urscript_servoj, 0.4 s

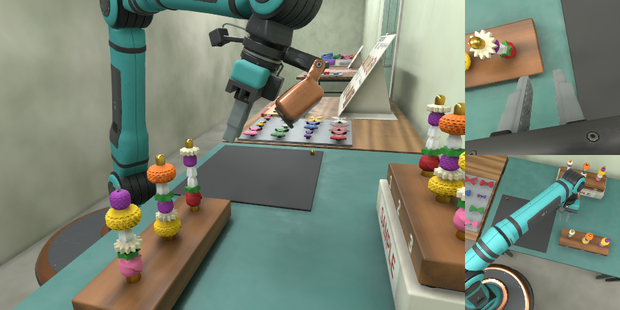R joints 42 10 89 -12 99 -33, 501 -455 161, -38 5 -92, 16 99 -1, 24. Camera 583 -982 301, -15 93 -32, 99 15 -4
servoj([0.7283, 0.1784, 1.5586, -0.2137, 1.7283, -0.5694])
rq_move(200)

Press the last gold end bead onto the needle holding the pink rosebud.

servoj([0.5613, 0.1465, 1.6564, -0.1478, 1.6923, -0.3928])
